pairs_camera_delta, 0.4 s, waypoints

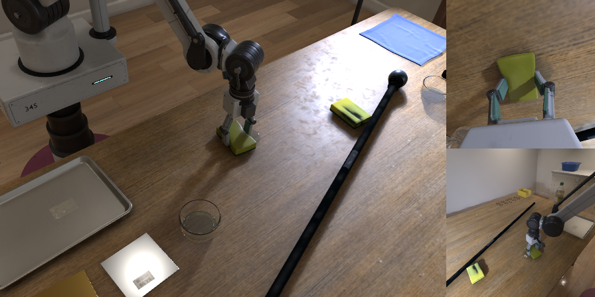R 37 -33 1169, -6 69 72, 85 -34 40, 55. Base. Camera 829, 6 -70 -72

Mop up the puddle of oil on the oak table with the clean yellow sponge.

position x=+30 y=-13 z=+15 rotation rx=+0.1 ry=+0.2 rz=-0.1 grip=-1 | base forward=+0 left=+0 turn_left=+0.0
